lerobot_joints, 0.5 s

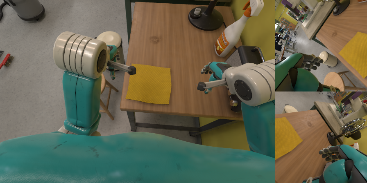R joints 2 31 -4 142 22 -97 28, 282 -168 253, 1 2 -100, 100 0 1, 52, tips 10 1 83, 14 62 84, 3 62 83, -8 62 80, -19 63 70. L joints 12 -1 -17 139 -7 -112 12, 294 83 274, 1 -3 -100, -100 1 -1, 52, tips 10 -1 83, 14 -62 84, 3 -63 83, -8 -62 80, -19 -63 70. Torso joints 472. Camera 86 3 580, 41 4 -91, 8 -100 0
{"right_j1.pos": 2.2, "right_j2.pos": 31.0, "right_j3.pos": -4.4, "right_j4.pos": 141.7, "right_j5.pos": 21.9, "right_j6.pos": -97.2, "right_j7.pos": 27.7, "right_grip.pos": 81, "right_thumb_x.pos": 9.8, "right_thumb_y.pos": 0.6, "right_thumb_z.pos": 82.9, "right_index_x.pos": 13.9, "right_index_y.pos": 61.8, "right_index_z.pos": 83.6, "right_middle_x.pos": 2.6, "right_middle_y.pos": 62.2, "right_middle_z.pos": 83.1, "right_ring_x.pos": -8.3, "right_ring_y.pos": 62.2, "right_ring_z.pos": 80.4, "right_little_x.pos": -18.7, "right_little_y.pos": 62.8, "right_little_z.pos": 70.5, "left_j1.pos": 12.5, "left_j2.pos": -0.8, "left_j3.pos": -16.6, "left_j4.pos": 138.8, "left_j5.pos": -7.3, "left_j6.pos": -112.0, "left_j7.pos": 12.5, "left_grip.pos": 82, "left_thumb_x.pos": 10.0, "left_thumb_y.pos": -0.6, "left_thumb_z.pos": 82.9, "left_index_x.pos": 13.9, "left_index_y.pos": -61.9, "left_index_z.pos": 83.5, "left_middle_x.pos": 2.7, "left_middle_y.pos": -62.7, "left_middle_z.pos": 83.1, "left_ring_x.pos": -8.3, "left_ring_y.pos": -61.6, "left_ring_z.pos": 80.4, "left_little_x.pos": -18.7, "left_little_y.pos": -62.9, "left_little_z.pos": 70.4, "t1.pos": 472.0}

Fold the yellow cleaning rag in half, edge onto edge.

{"right_j1.pos": 6.4, "right_j2.pos": 19.7, "right_j3.pos": -18.5, "right_j4.pos": 129.8, "right_j5.pos": 7.9, "right_j6.pos": -85.7, "right_j7.pos": 33.4, "right_grip.pos": 55, "right_thumb_x.pos": 10.9, "right_thumb_y.pos": 15.7, "right_thumb_z.pos": 82.3, "right_index_x.pos": 13.9, "right_index_y.pos": 53.4, "right_index_z.pos": 83.9, "right_middle_x.pos": 2.6, "right_middle_y.pos": 55.6, "right_middle_z.pos": 82.6, "right_ring_x.pos": -8.3, "right_ring_y.pos": 58.2, "right_ring_z.pos": 80.4, "right_little_x.pos": -17.7, "right_little_y.pos": 59.8, "right_little_z.pos": 71.5, "left_j1.pos": 8.9, "left_j2.pos": 10.1, "left_j3.pos": -19.5, "left_j4.pos": 124.7, "left_j5.pos": 7.3, "left_j6.pos": -84.4, "left_j7.pos": 26.3, "left_grip.pos": 55, "left_thumb_x.pos": 10.0, "left_thumb_y.pos": -15.7, "left_thumb_z.pos": 81.3, "left_index_x.pos": 13.9, "left_index_y.pos": -53.4, "left_index_z.pos": 82.9, "left_middle_x.pos": 2.7, "left_middle_y.pos": -56.0, "left_middle_z.pos": 82.6, "left_ring_x.pos": -8.3, "left_ring_y.pos": -58.6, "left_ring_z.pos": 80.4, "left_little_x.pos": -17.7, "left_little_y.pos": -59.9, "left_little_z.pos": 71.4, "t1.pos": 472.2}
